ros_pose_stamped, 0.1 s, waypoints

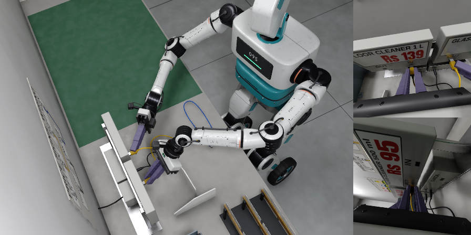R 721 -69 118, 80 60 0, 0 0 -100, 12. L 749 81 129, 64 -12 -76, -19 -98 -1, 14. Base. Camera 934 684 1522, -27 -46 -85, -79 60 -8
right_pose: {position: {x: 0.7210, y: -0.0695, z: 0.1180}, orientation: {x: -0.633, y: 0.317, z: -0.317, w: 0.631}}
right_gripper: {position: 0.0117}
left_pose: {position: {x: 0.7485, y: 0.0812, z: 0.1285}, orientation: {x: 0.934, y: -0.090, z: 0.343, w: 0.029}}
left_gripper: {position: 0.0137}
base: {forward: 0.0000, left: 0.0000, turn_left: 0.000}

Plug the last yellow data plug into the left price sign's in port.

right_pose: {position: {x: 0.7276, y: -0.0704, z: 0.1190}, orientation: {x: -0.632, y: 0.317, z: -0.319, w: 0.631}}
right_gripper: {position: 0.0005}
left_pose: {position: {x: 0.7564, y: 0.0802, z: 0.1285}, orientation: {x: 0.932, y: -0.089, z: 0.349, w: 0.030}}
left_gripper: {position: 0.0004}
base: {forward: 0.0001, left: 0.0000, turn_left: 0.000}
